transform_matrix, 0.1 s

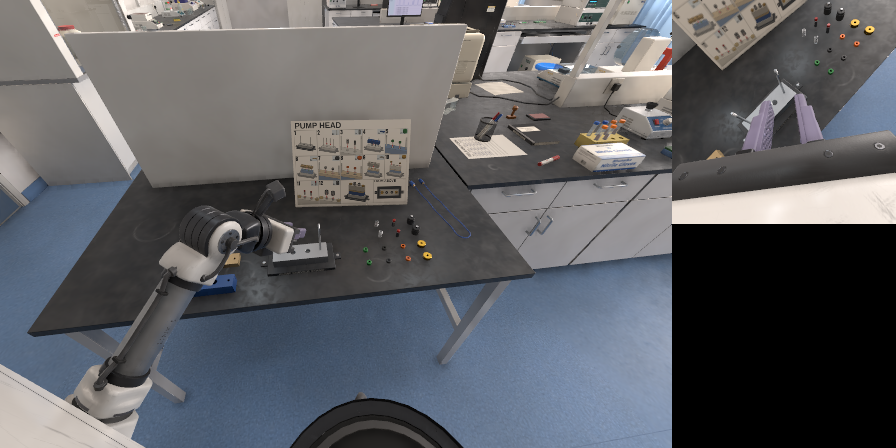R 609 262 235, 76 -13 -64, -17 -99 0, 26. Base. Head 20 44. Camera 247 28 659, 67 25 -69, 35 -94 0
matrix: 0.633 -0.169 0.755 0.609 -0.105 -0.986 -0.132 0.262 0.767 0.005 -0.642 0.235; gripper: 0.026
base: 0.000 0.000 0.000
head: 0.355 0.767

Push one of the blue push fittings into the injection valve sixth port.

matrix: 0.633 -0.168 0.755 0.609 -0.105 -0.986 -0.132 0.262 0.767 0.004 -0.642 0.235
base: 0.028 -0.040 0.038
